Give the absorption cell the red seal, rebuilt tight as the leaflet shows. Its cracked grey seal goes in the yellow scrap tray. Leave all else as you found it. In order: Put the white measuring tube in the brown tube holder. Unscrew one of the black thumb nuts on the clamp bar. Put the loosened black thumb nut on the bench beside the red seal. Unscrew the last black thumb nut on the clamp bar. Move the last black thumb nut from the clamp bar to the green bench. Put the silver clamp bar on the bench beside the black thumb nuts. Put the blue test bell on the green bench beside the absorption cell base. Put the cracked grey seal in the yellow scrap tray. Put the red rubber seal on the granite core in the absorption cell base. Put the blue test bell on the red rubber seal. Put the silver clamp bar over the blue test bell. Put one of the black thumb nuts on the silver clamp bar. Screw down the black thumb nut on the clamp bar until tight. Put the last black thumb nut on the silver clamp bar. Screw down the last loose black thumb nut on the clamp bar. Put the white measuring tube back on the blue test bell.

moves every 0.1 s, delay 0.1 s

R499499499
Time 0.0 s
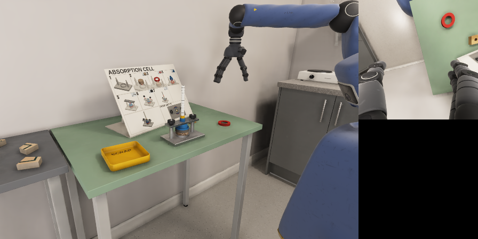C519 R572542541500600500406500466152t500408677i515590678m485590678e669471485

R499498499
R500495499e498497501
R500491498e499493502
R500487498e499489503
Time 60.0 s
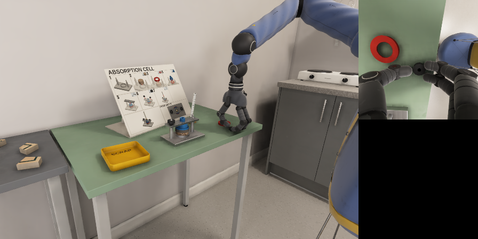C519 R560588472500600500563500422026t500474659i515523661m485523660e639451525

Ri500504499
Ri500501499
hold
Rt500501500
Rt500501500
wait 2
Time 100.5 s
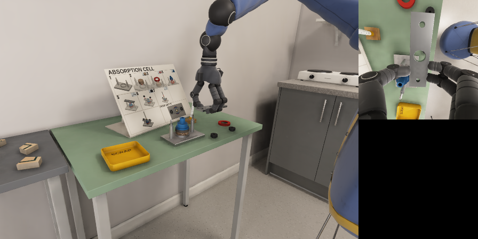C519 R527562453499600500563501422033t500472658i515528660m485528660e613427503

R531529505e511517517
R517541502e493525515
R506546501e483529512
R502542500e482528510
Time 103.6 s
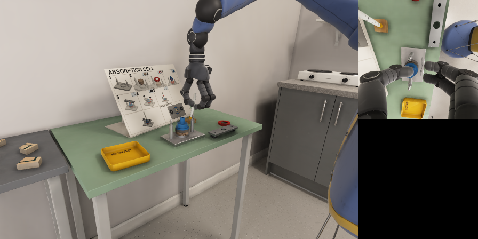C519 R517559454501600500563499422021t500479655i515522657m485522657e604427498

R478526497e474518496
R490529499m500505502
R497524499t500505501i500496501m500496501
R501514498t500507500i500489500m500489500
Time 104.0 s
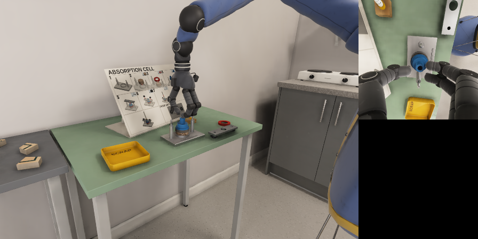C519 R503568453501600500563499422030t500473659i515526660m485526660e593433495

R502506498
R501501498t500504500i500495500m500495500
Ri500498500m500497500
Rt500502500i500499500m500501500
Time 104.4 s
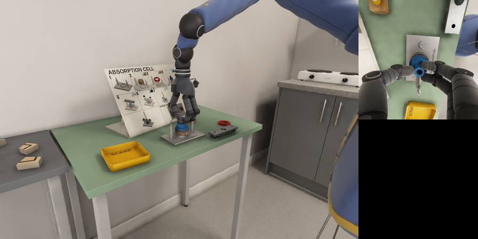C519 R504572453500600500563500422014t500480659i515516660m485516660e592436496

R500500499t500505496i500494497m500493497
Rt500512491i500487493m500487493
Rt500515489i500485491m500484491
Rt500512492i500488494m500486493
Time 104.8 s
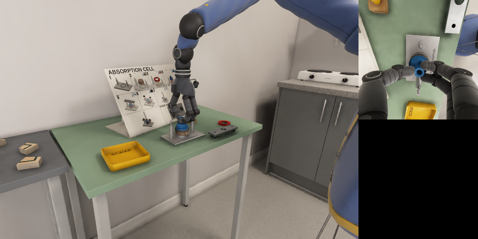C519 R504573452500600500563500422010t500482657i515514659m485516660e592436496

R500498499t500512494
R500493499t500511495i500488495m500487494
R500486499t500509495i500489495
R500473499t500508496i500491496m500489495
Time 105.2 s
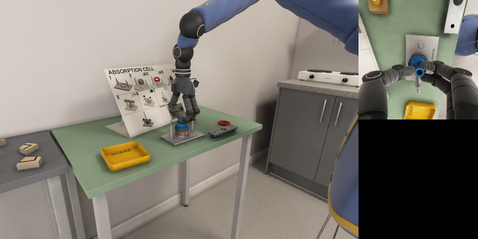C519 R504571452500600500563500422010t500482657i515514660m485515660e592436496

R500461498t500506497i500493496m500491496e511478492
R497458494t500503499i500496498m500494497e508477488
R490463488t500501500i500497499m500495498e500482485
R478477478e483493480
